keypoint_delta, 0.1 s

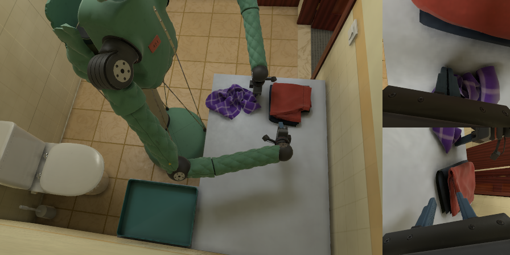R 309 1464 586, 11 57 81, 8 -82 57, 45. L 213 1534 844, 0 100 -1, -15 -1 -99, 2. Base. Camera 1547, -10 92 38, 99 11 0

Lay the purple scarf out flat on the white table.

R500500500 L499502500501500506500500497 B500500500
